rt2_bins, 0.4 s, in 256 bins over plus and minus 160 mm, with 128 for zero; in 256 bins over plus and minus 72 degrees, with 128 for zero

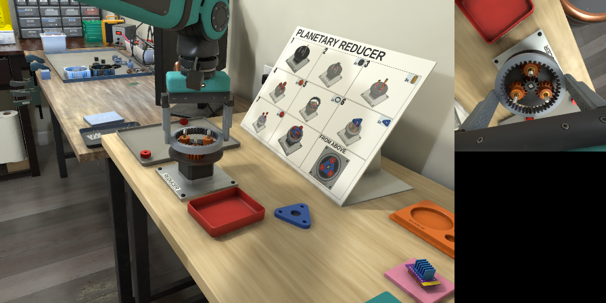R 492 261 97, 0 0 -100, -98 19 0, 102. Camera 255 -378 394, 39 81 -43, 91 -41 5

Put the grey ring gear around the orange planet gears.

0 128 128 122 128 128 128 41
